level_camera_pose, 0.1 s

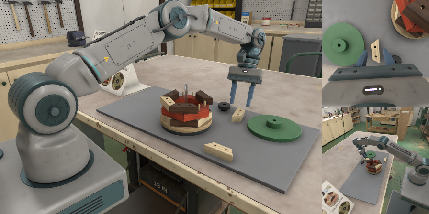R 270 351 803, -20 92 -34, -86 0 51, 46. Base. Camera 426, -1 41 91, 100 4 0
R568588451480592466414500551046 B500500500

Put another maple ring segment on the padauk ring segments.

R568594451
